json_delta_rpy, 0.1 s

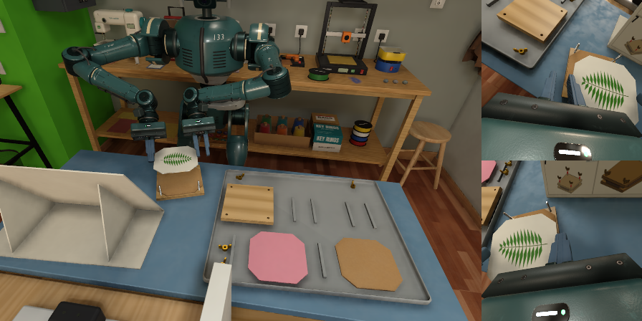R 521 -105 74, 71 23 -66, 32 -95 2, 0. L 468 60 77, 69 27 -67, 35 -94 -2, 22. Base. Camera 1235 258 620, -80 -7 -59, -11 99 3

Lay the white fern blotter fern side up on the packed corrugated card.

{"left": {"grip": 0.22}}
